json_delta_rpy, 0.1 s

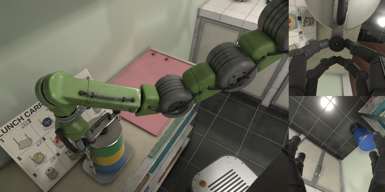R 409 -396 201, 0 0 -100, 42 91 0, 126, tips 18 -74 147, 18 74 147, -18 74 147, -18 -74 147. L 275 740 244, 0 0 -100, -87 -49 0, 21, tips 19 18 146, 18 -19 146, -18 -4 145, -18 5 145. Base. Camera -148 760 859, 59 -37 -72, -53 -85 0

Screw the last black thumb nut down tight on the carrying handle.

{"left": {"position": {"x": 1.9, "y": 0.3, "z": -0.1}, "rotation": {"roll": 0.5, "pitch": 0.0, "yaw": -4.0}, "grip": 0.05}}
